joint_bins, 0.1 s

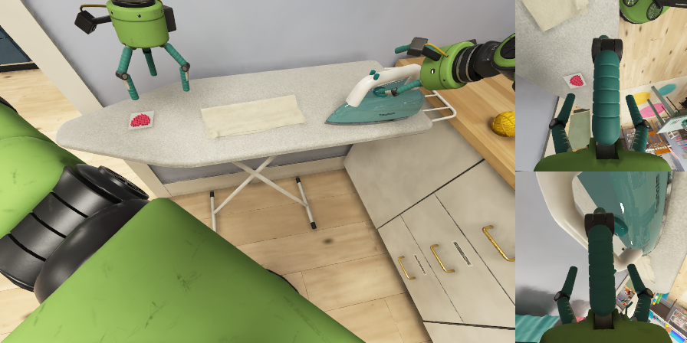R joints 90 13 -84 46 -69 48 -119, 715 29 1014, 43 66 -62, -39 -48 -79, 102. L joints 11 110 2 109 115 -104 -10, 315 436 1052, -15 0 -99, -48 -88 7, 102. Torso joints 675. Camera 108 40 1331, 45 31 -84, 56 -83 0

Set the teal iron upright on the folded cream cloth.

127 124 129 122 129 128 125 255 128 128 128 128 128 128 128 255 128
